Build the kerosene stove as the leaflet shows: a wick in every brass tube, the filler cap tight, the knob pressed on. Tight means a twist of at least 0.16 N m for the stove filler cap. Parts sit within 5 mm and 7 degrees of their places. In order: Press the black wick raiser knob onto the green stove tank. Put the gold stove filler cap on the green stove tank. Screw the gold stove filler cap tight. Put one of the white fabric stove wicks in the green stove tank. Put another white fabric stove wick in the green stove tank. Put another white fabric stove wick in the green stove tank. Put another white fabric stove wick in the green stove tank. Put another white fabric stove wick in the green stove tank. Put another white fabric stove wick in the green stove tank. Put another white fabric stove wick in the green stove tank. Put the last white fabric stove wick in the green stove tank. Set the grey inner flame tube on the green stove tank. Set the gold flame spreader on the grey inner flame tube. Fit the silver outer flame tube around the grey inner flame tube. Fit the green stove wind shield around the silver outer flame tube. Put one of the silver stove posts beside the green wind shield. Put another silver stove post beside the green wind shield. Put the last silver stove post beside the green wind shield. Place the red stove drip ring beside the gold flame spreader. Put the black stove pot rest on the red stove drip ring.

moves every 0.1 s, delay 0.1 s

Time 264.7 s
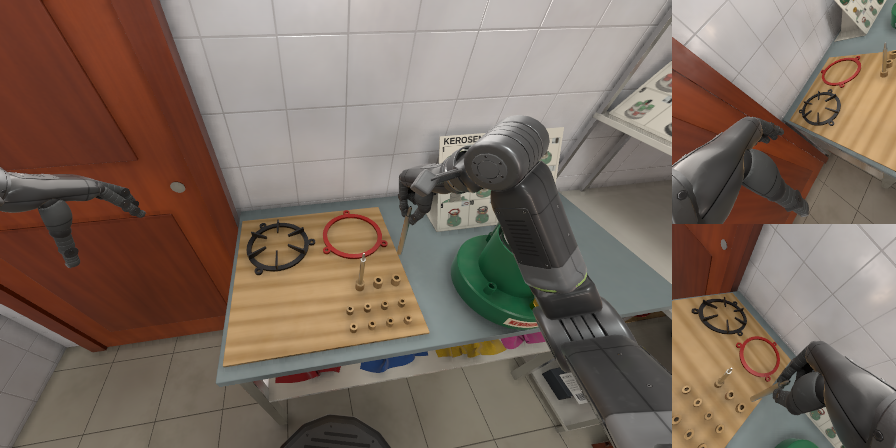C545 R538589348499600504458496591001t515534625i516556626m507544565r490541559l478541553e594596292 L403581326500600500466500406096t515512623i521394624m504394625r487393622l472396602e369583252 E505545

R574484493500517500500e551475467
R574485493500517500500e545477464
R574485493500517500500
R574486493499517500500
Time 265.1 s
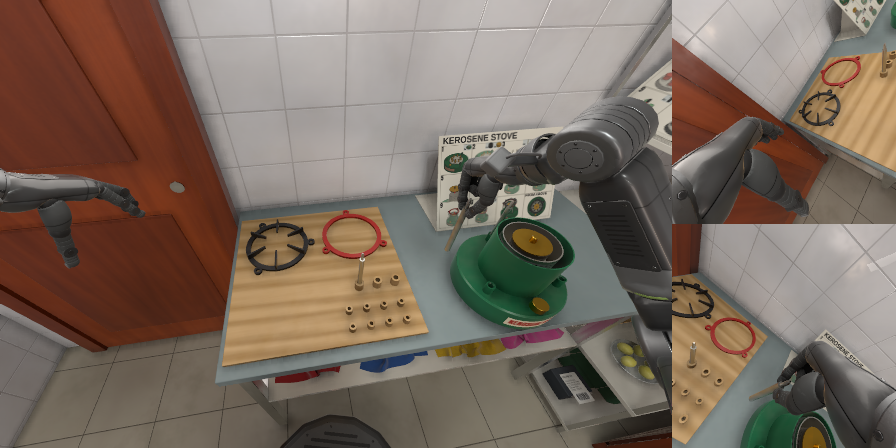C545 R565583346499600503480496598002t515534625i516556626m507545565r490541559l478541553e614586280 L403581326500600500466500406096t515512623i521394624m504394625r487393622l472396602e368584252 E505545

R575486494499517500500
R574485494500517499500
R574486494500517499500
R574486494500517499500
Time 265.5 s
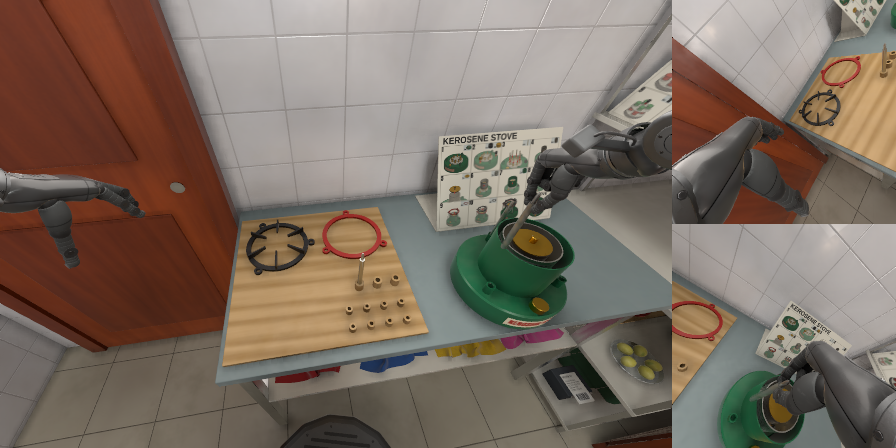C545 R589578344499600503500497600002t515534625i516556626m507545565r490541559l478541553e625580267 L403581326500600500466501406096t515512623i521394624m504394625r487393622l472396602e368584252 E505545

R574486494499517500500
R568490494500518500500
R561496495500518499500
R548510496500513499500
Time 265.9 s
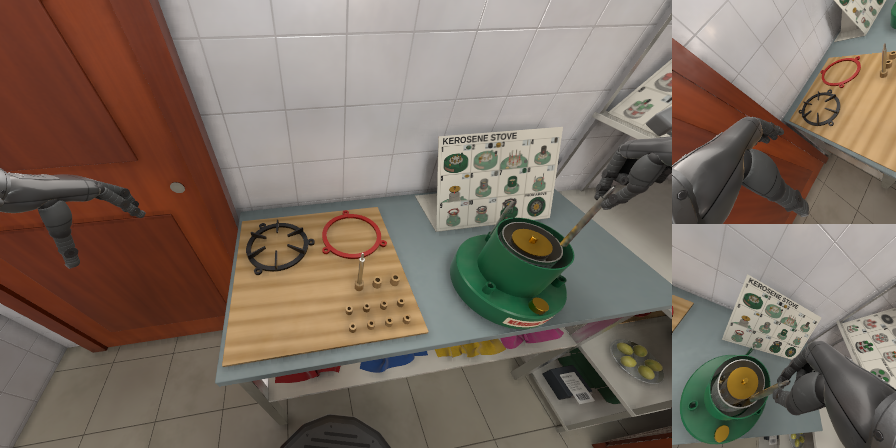C545 R620573341500600502525498597002t515534625i516556626m507545565r490541559l478541553e630574258 L403581326500600501466501406096t515512623i521394624m504394625r487393622l472396602e368584252 E505545

R534524497
R519541498e503513476
R509552499e500519477
R502553500e499519479
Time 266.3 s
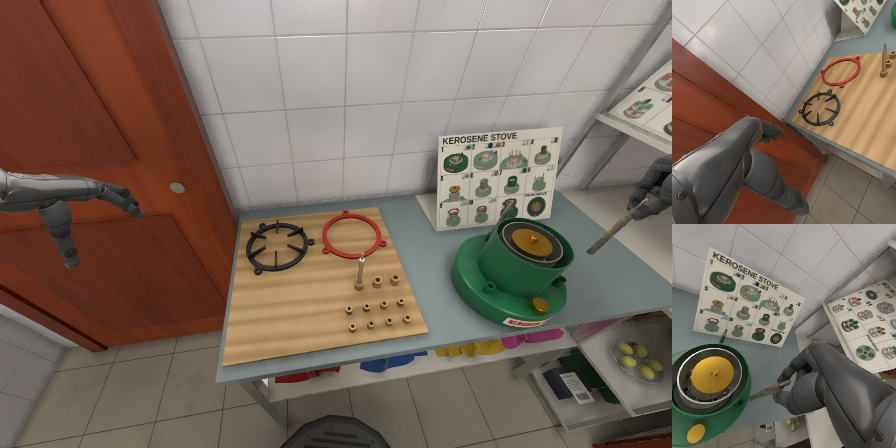C545 R634579340500600502536498593002t515534625i516556626m507545565r490541559l478541553e632575251 L403581326500600501466500406096t515512623i521394624m504394625r487393622l472396602e368584252 E505545

R500546500
R500534500
R499525500
R499514500
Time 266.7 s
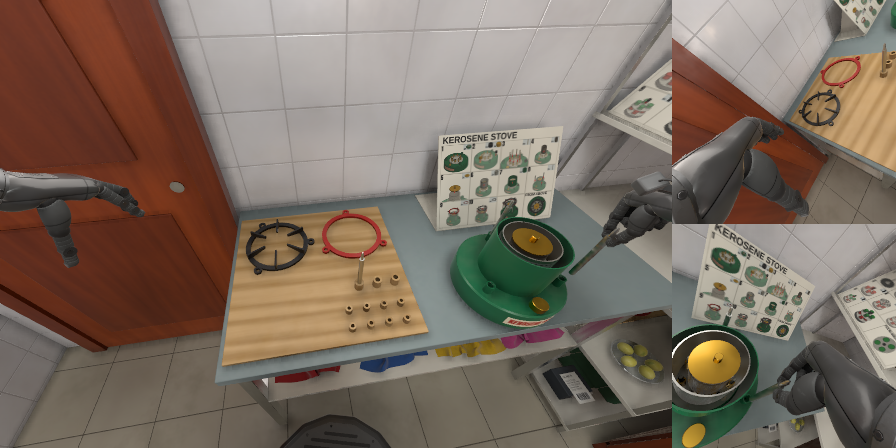C545 R636597340501600502536498593002t515534625i516556626m507545565r490541559l478541553e632580244 L403581326500600501466500406096t515512623i521394624m504394625r487393622l472396602e368583252 E505545

hold
hold
hold
hold
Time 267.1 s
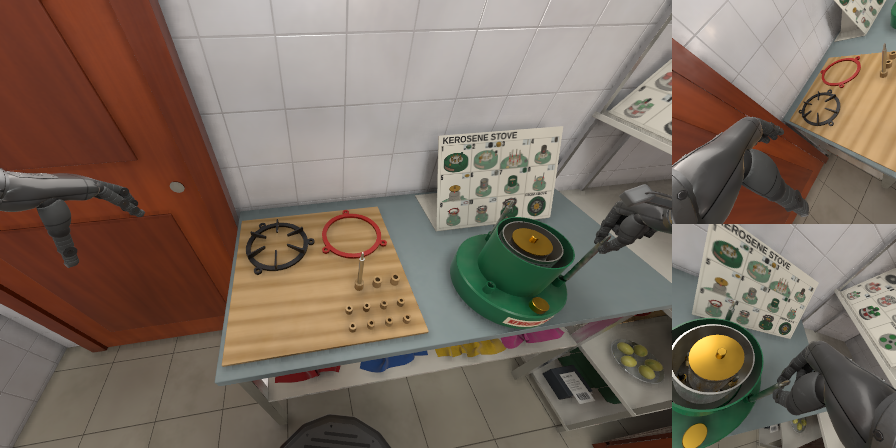C545 R636602340501600502536497593002t515534625i516556626m507545565r490541559l478541553e632582243 L403581326500600501466500406096t515512623i521394624m504394625r487393622l472396602e368583252 E505545

Rt502508498r500501499
R499499501
hold
hold
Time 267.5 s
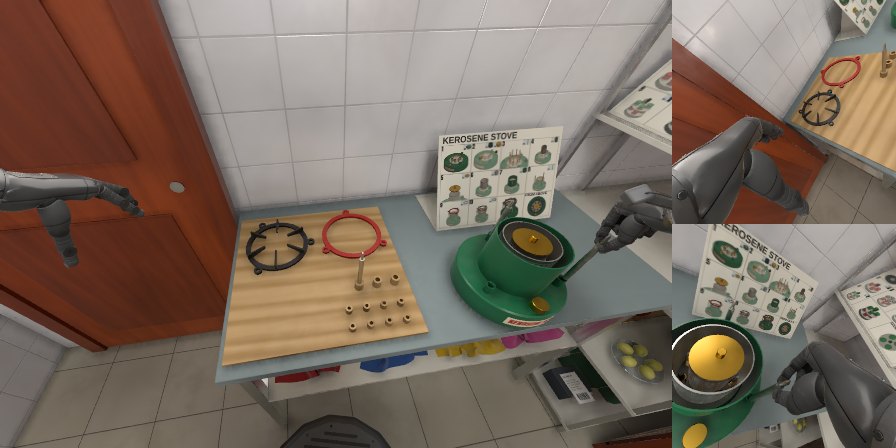C545 R636602340501600502536497593002t515534625i516556626m507545565r490542558l478541553e632582243 L403581326500600501466500406096t515512623i521394624m504394625r487393622l472396602e368583252 E505545

hold
hold
R499501501501500500500
R499504501502500499500
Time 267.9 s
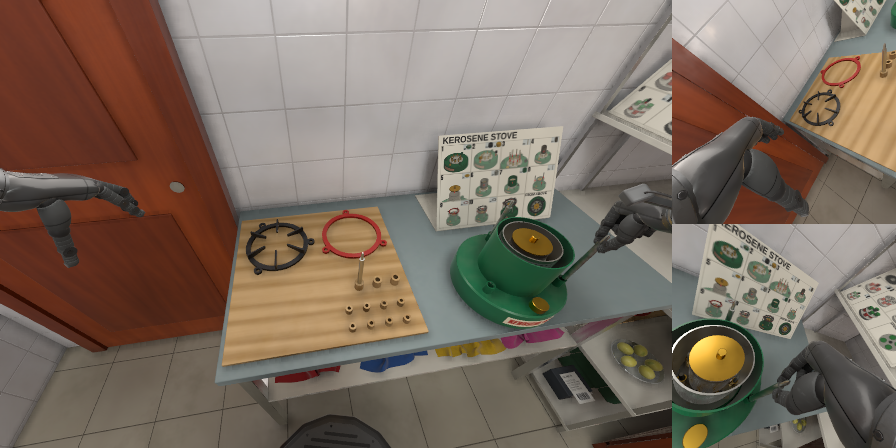C545 R635602340501600502536497593001t515534625i516556626m507545565r490542558l478541553e632582243 L403581326500600501466500406096t515512623i521394624m504394625r487393622l472396602e368583252 E505545

R499506501
R500506501
R500506501
R500507500
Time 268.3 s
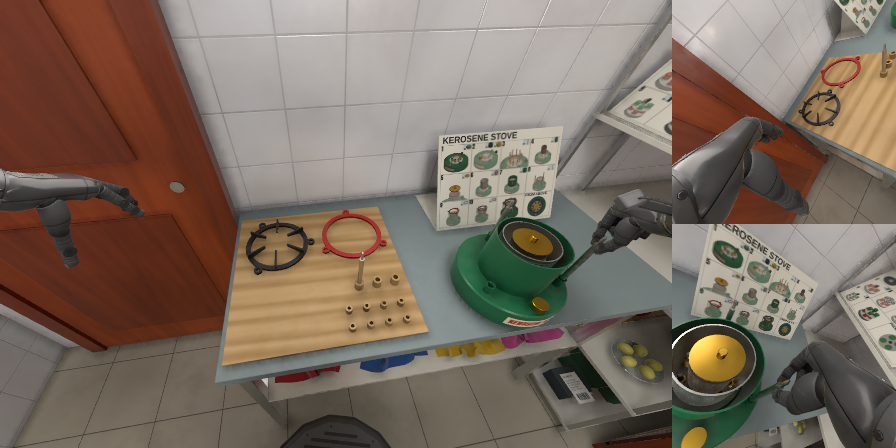C545 R635604341502600504536495593001t515534625i516556626m507545565r490542558l478541553e631583242 L403581326500600501466500406096t515512623i521394624m504394625r487393622l472396602e368583252 E505545

R500507500
R500506500
R500506500
R500506500
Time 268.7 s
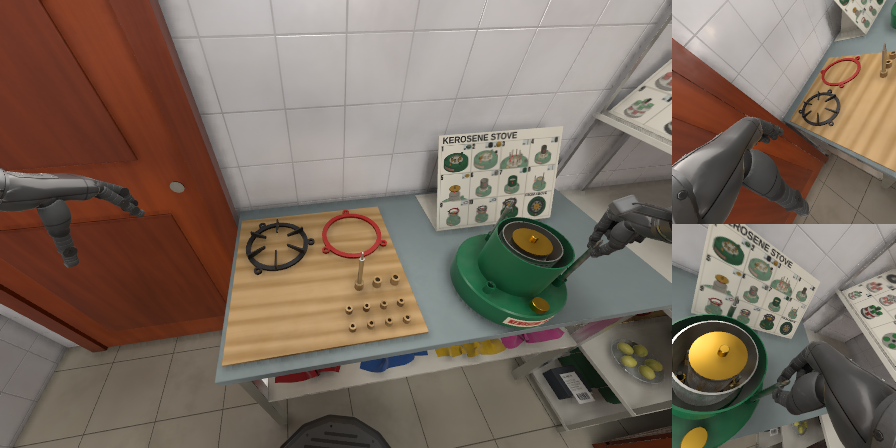C545 R635606341502600504535495593001t515534625i516556626m507545565r490542558l478541553e631584241 L403581326500600501466500406096t515512623i521394624m504394625r487393622l472396602e368583252 E505545

R500506500
R500506500
R500506500
hold
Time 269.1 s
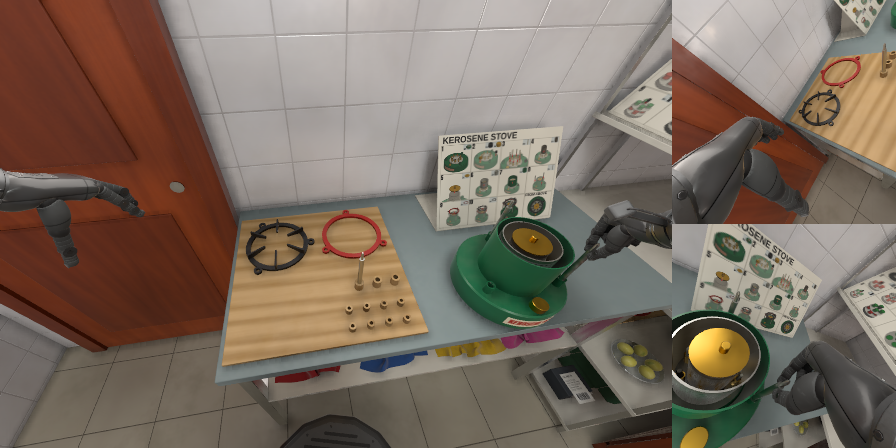C545 R635609341502600504535495593001t515534625i516556626m507545565r490542558l478541553e631584241 L403581326500600501466500406096t515512623i521394624m504394625r487393622l472396602e368583252 E505545

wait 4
R500501501
hold
hold
R499501500
R500500500
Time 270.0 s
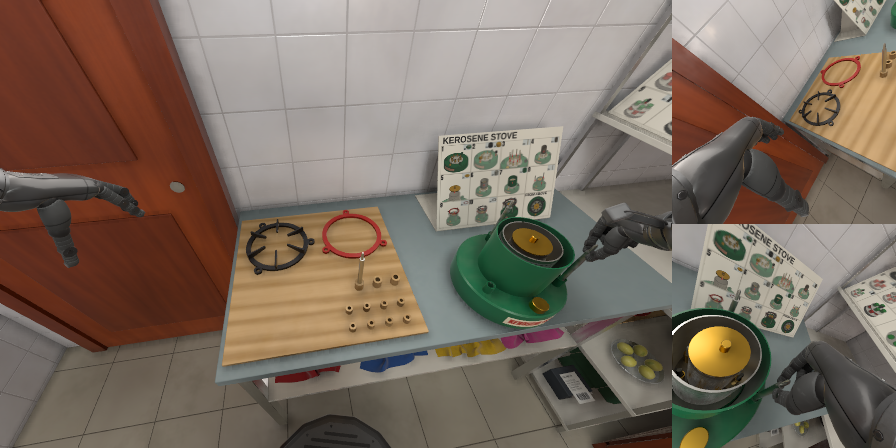C545 R635610341502600504536495593001t515534625i516556626m507545565r490542558l478541553e631585241 L403581327500600501466501406096t515512623i521394624m504394625r487393622l472396602e368583252 E505545

hold
hold
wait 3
Rt500507498
Rt500503499i501497499
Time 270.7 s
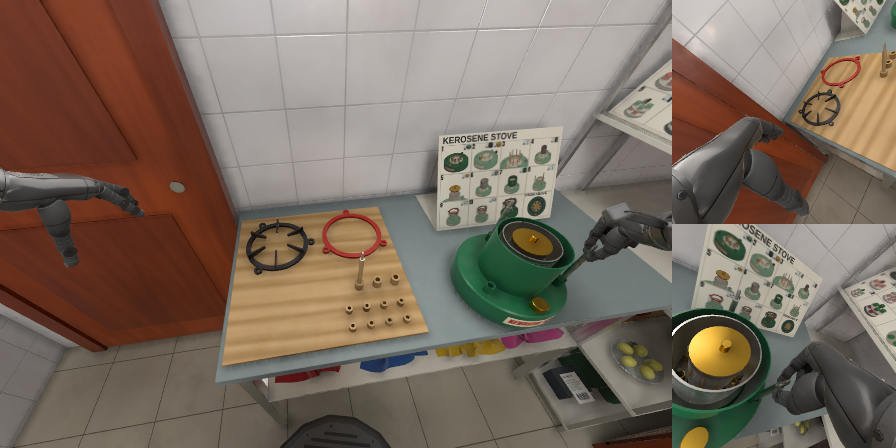C545 R635610341502600504536495593001t515534625i516556626m507545565r490542558l478541553e631585241 L403581326500600501466501406096t515512623i521394624m504394625r487393622l472396602e368583252 E505545

Rt501500500i500501500
Rt501499500
Rt500498500i499501500
Rt500498500i500502500
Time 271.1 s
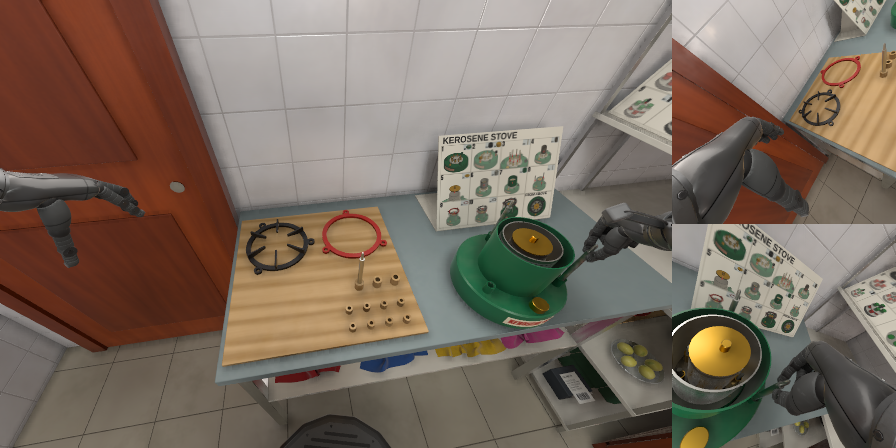C545 R635610341502600504536495593003t516533625i516558626m507545565r490542558l478541553e631585241 L403581326500600501466500406096t515512623i521394624m504394625r487393622l472396602e368583252 E505545

Rt500497500i500504500
Rt500496500i499507500m500500502r500499503l500499502
Rt500498499i499505499r500498504l500499504
Rt500501499m500498505r500498504
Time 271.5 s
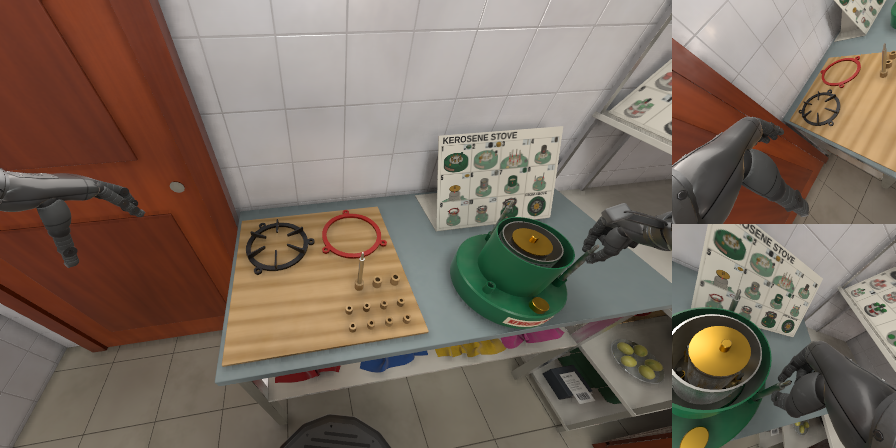C545 R635610341502600504536496593008t515529625i516561626m507545566r490542559l478540553e631585241 L403581326500600501466500406096t515512623i521394624m504394625r487393622l472396602e368583252 E505545

Rt500502500i500500499m500498505r500498503l500500503
R499492500m500500503r500500502
R499480500m499500502r500500502l501500502
R498469500m499500502r500500502
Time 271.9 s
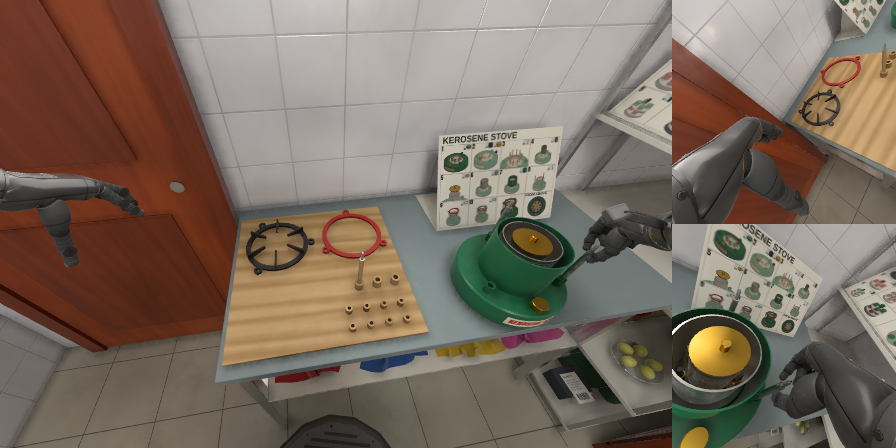C545 R635610341502600504535496593008t515530624i515564625m507543571r490539563l478540558e631585241 L403581326500600501466500406096t515512623i521394624m504394625r487393622l472396602e368583252 E505545

R496465501t500499500i500501500m500500502r500500502
R488471501500499500500m500500502
R478481502500496500500m500501502
R463492502500492500500
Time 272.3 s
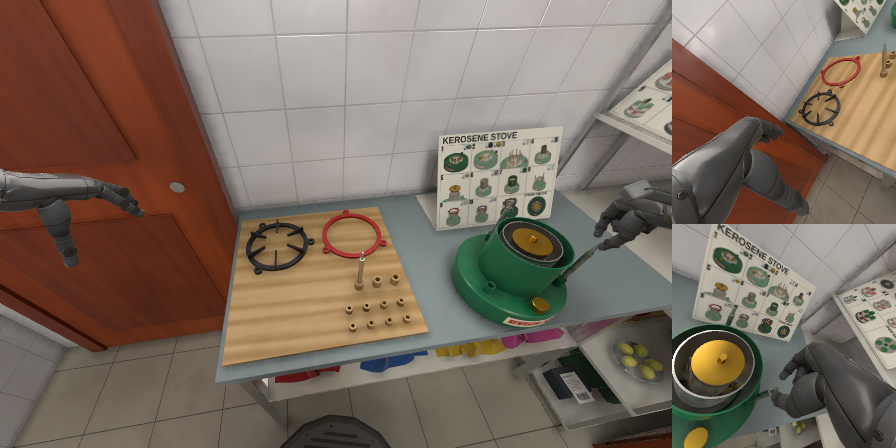C545 R634598341502600504535495593009t515530625i515564625m506543573r490540566l479540559e632581244 L403581326500600501466500406096t515512623i521394624m504394625r487393622l472396602e368583252 E505545

R448500503499489500500
R436505504500488500500
R428507504500487500500
R425507504500486500500
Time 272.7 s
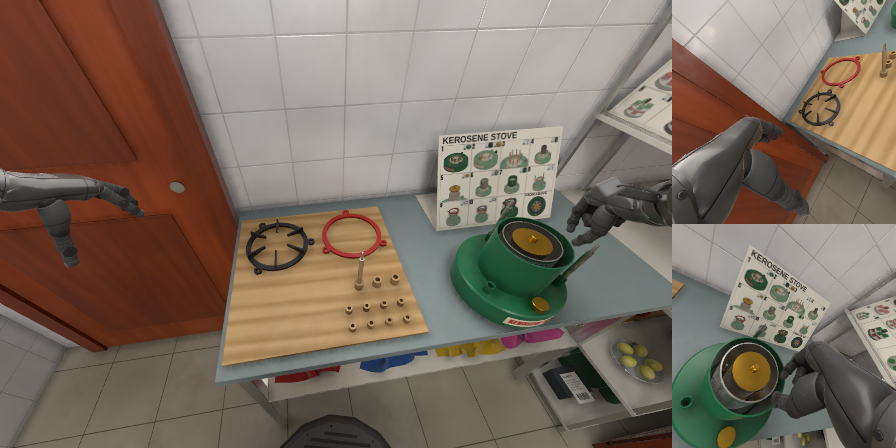C545 R619597342502600504526496597010t515529625i515565625m506544574r490540566l479540559e630584248 L403581326500600501466500406096t515512623i521394624m504394625r487393622l472396602e368583252 E505545

R426507504500486500500
R425507505499485501500
R426507505499486501500
R426507504500486501500
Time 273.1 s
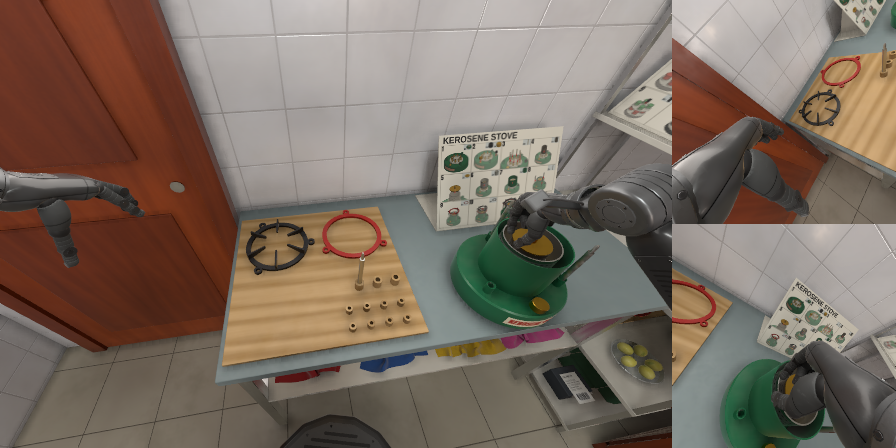C545 R588600343501600504506496600010t515529625i515565625m506544574r490540566l479540559e624591259 L403581326500600500466500406096t515512623i521394624m504394625r487393622l472396602e368583252 E505545

R425507504500486500500
R426507504500486500500
R426506504500486500500
R426507503500486501500
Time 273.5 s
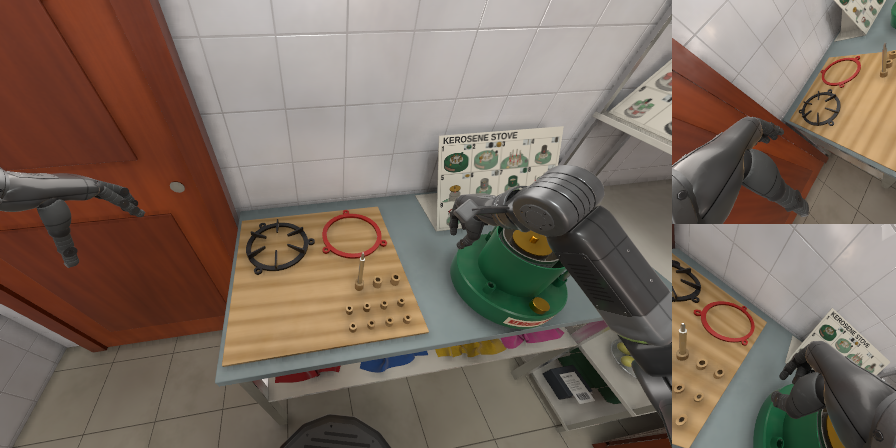C545 R563603345501600504490496599010t515529625i515565625m506544574r490540566l479540559e612597274 L403581326500600500466500406096t515512623i521394624m504394625r487393622l472396602e368583252 E505545

R427507503500486501500
R430507503500486501500
R435506503500487500500
R448509502500489500500
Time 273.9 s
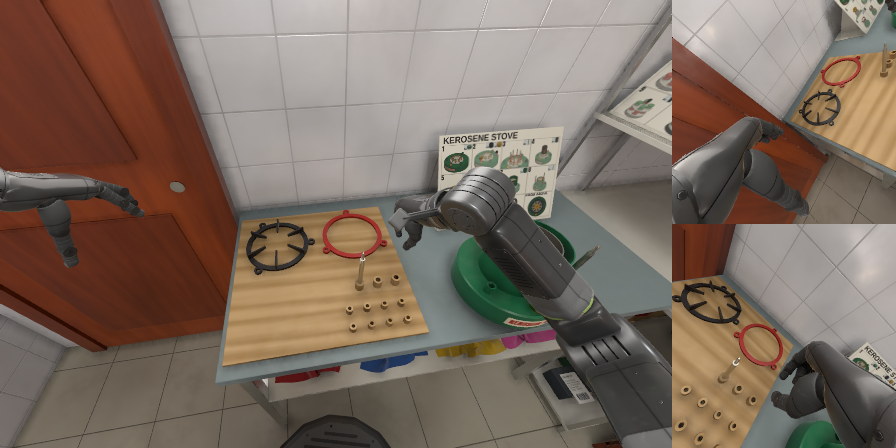C545 R532606346499600504469496595010t515529625i515565625m506544574r490540566l479540559e596601286 L403581326500600500466500406096t515512623i521394624m504394625r487393622l472396602e368583252 E505545

R463514501500493501500
R479519501501496501500
R490522500
R498519500
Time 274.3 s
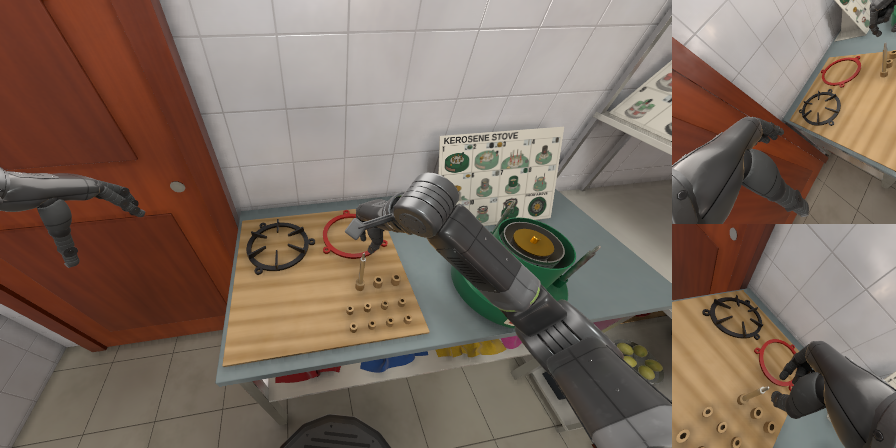C545 R516611347499600503459497591010t515529625i515565625m506544574r490540566l479540559e586603291 L403581326500600500466500406096t515512623i521394624m504394625r487393622l472396602e368583252 E505545

R501510499
hold
hold
hold
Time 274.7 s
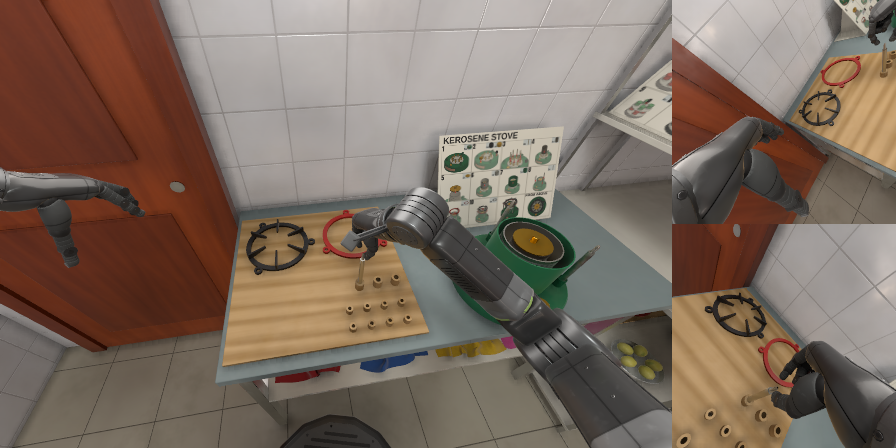C545 R515616347499600504459496591010t515529625i515565625m506544574r490540566l479540559e586606289 L403581326500600500466500406096t515512623i521394624m504394625r487393622l472396602e368583252 E505545

hold
hold
R502498499
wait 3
R502509499
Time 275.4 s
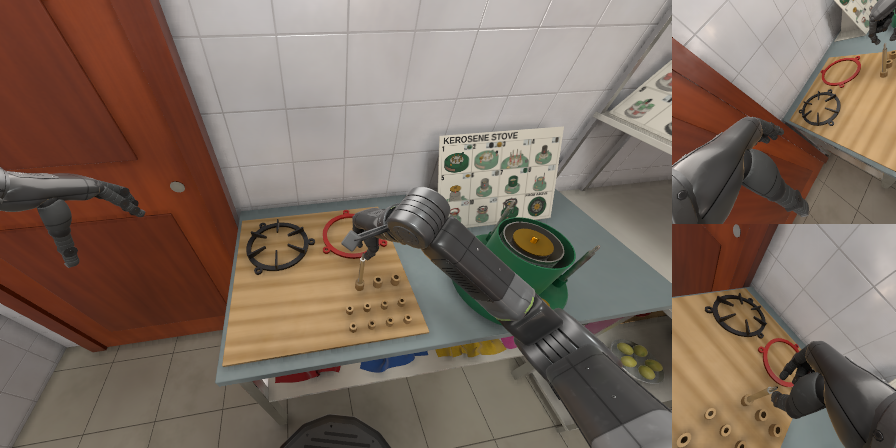C545 R515616347499600504459496591010t515529625i515565625m506544574r490540566l479540559e586606289 L403581326500600500466500406096t515512623i521394624m504394625r487393622l472396602e368583252 E505545

R503518499499500501500
R503524499
R502522499
R501515499
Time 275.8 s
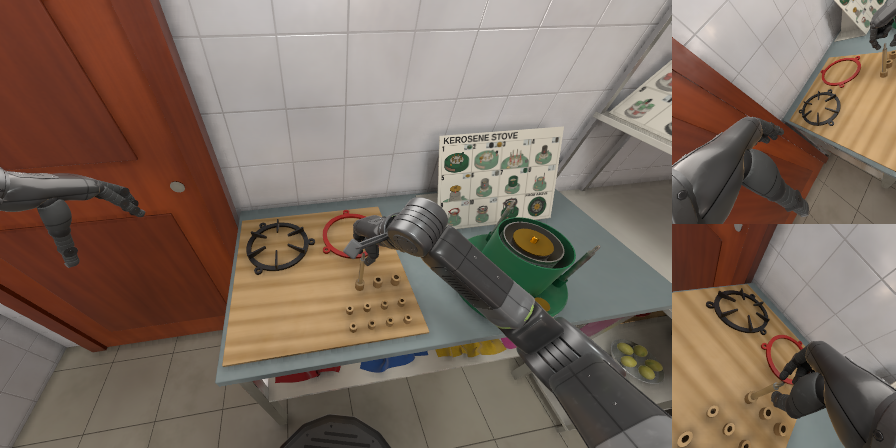C545 R515621347498600503459497591010t515529625i515565625m506544574r490540566l479540559e587608286 L403581326500600500466500406096t515512623i521394624m504394625r487393622l472396602e368583252 E505545

Rt500503500i500498500
Rt500506500i500496500
R501499500
Rt499505500i500496500
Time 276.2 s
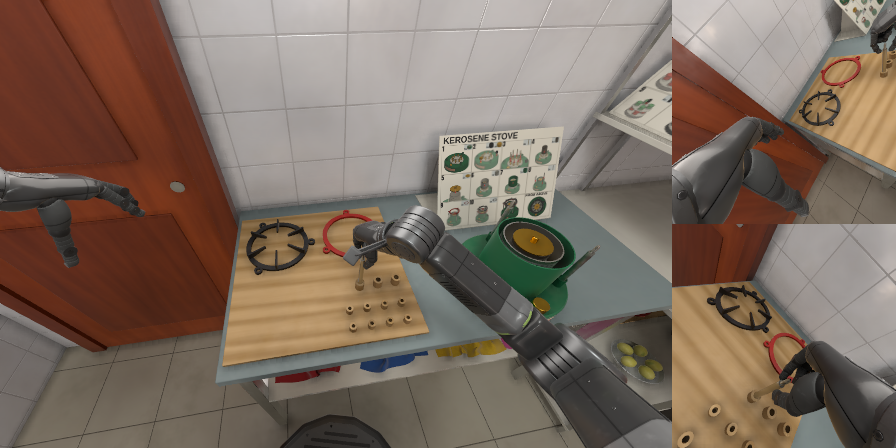C545 R515625347498600503459496591005t515533625i515562625m506544574r490540566l479540559e588610284 L403581326500600500466500406096t515512623i521394624m504394625r487393622l472396602e368583252 E505545

Rt500505500i501496500
Rt500505500i501496500
Rt500503499i500497499m500500499
Rt501506497i501494497m500500497r500501498l500500498
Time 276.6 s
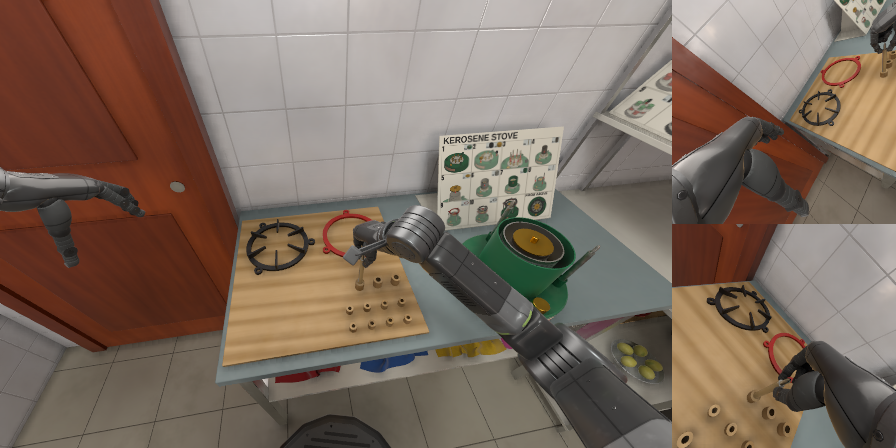C545 R515625347498600503459496591001t515536625i516560626m506544574r490540566l479540559e588609284 L403581326500600500466500406096t515512623i521394624m504394625r487393622l472396602e368583252 E505545

R501498500r500500497
R501488500t501508497i501493498m500500497r500500497l500500497
R502475499t501508498m500500497r500500497
R505466499m500500497r500500497l501501498
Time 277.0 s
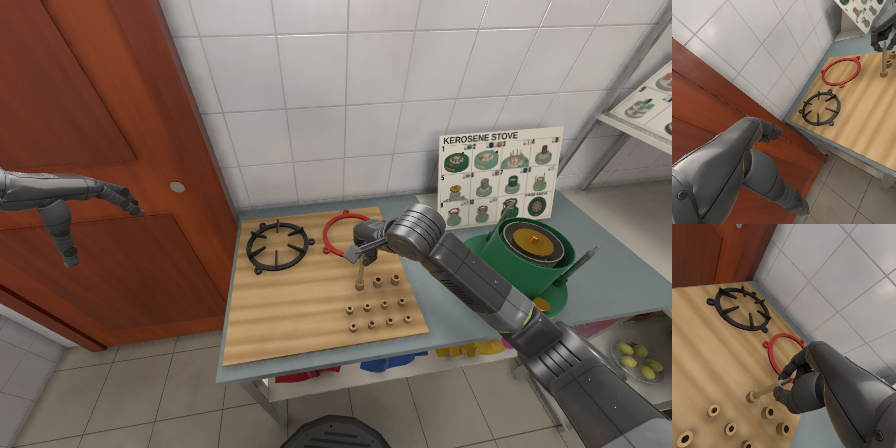C545 R515623347498600503459496591000t515537624i516559625m506544571r490540563l479540556e587609285 L403581326500600500466500406096t515512623i521394624m504394625r487393622l472396602e368583252 E505545

R513465498m500500497r500500497l501501498
R527470496500503500500
R543477493500506499500m500500497r500501498l500500498
R558480491499508500500
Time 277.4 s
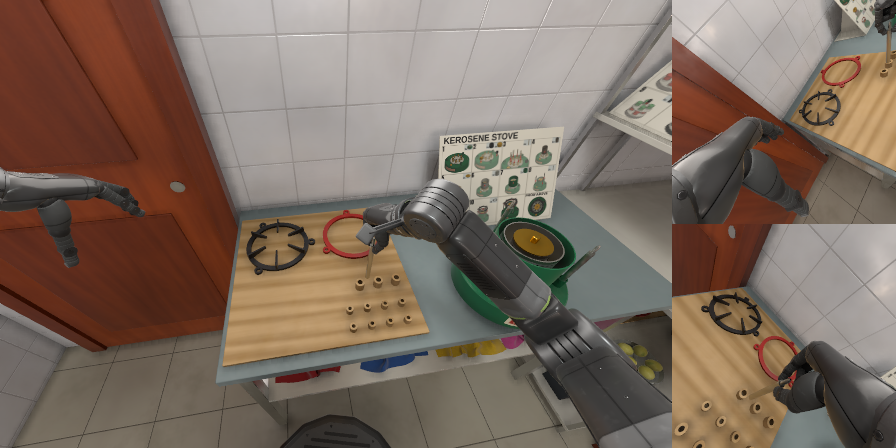C545 R522611346498600503461496592000t515537624i516560625m506544568r491540560l479541554e590604288 L403581326500600500466500406096t515512623i521394624m504394625r487393622l472396602e368583252 E505545

R568480489499509500500
R573480489499510500500r499501499
R574480488500510500500
R573480489500509500500
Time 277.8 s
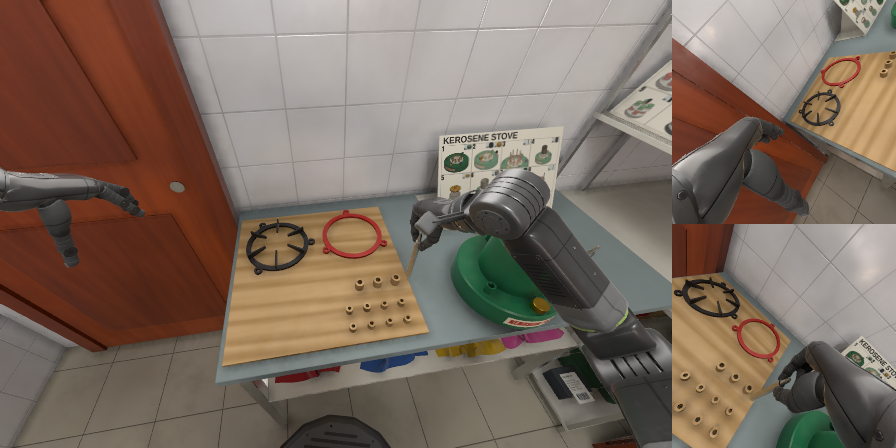C545 R546604342499600503472497596000t515537624i516560625m506544566r490541558l479540553e604600280 L403581326500600501466500406096t515512623i521394624m504394625r487393622l472396602e368583252 E505545

R573480489499509499500
R571480489499509499500
R568482490499509500500
R559486491500508500500
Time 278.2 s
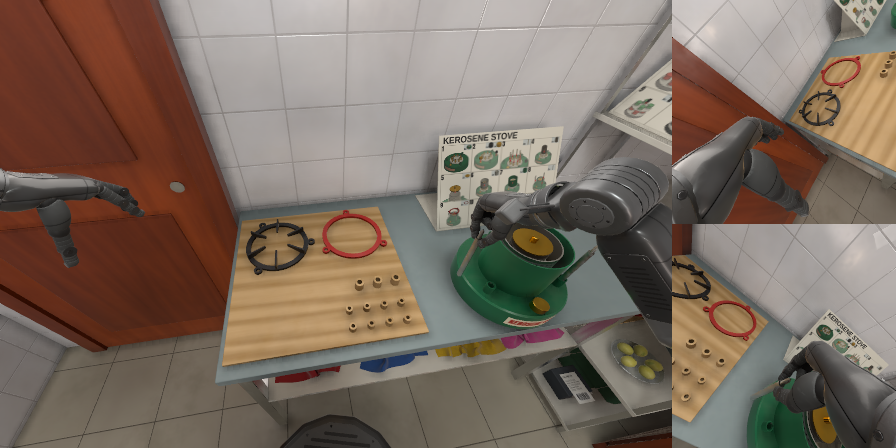C545 R570597339499600503482497598000t515537624i516560625m506544566r490541558l479540553e620593266 L403581326500600501466501406096t515512623i521394624m504394625r487393622l472396602e368583252 E505545

R547492493500507500500
R532504495
R519515498
R508522499
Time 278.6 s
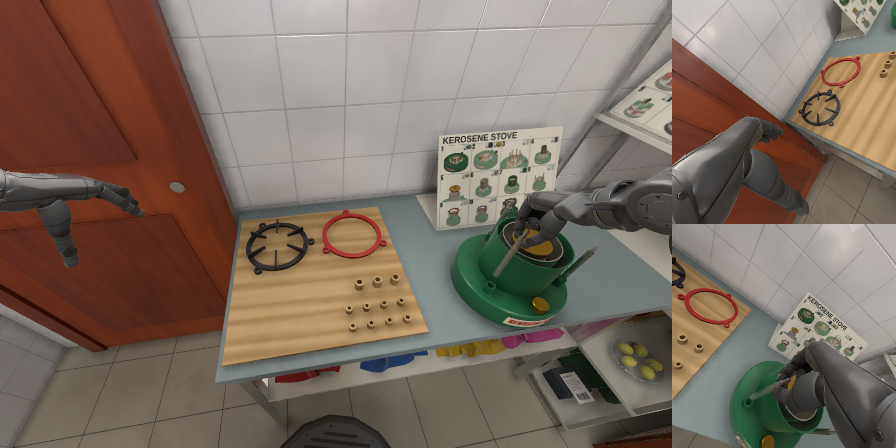C545 R590595336499600503491497600000t515537624i516560625m506544566r490541558l479540553e627587254 L403581327500600501466501406096t515512623i521394624m504394625r487393622l472396602e368583252 E505545

R503521500
R500514500
hold
hold
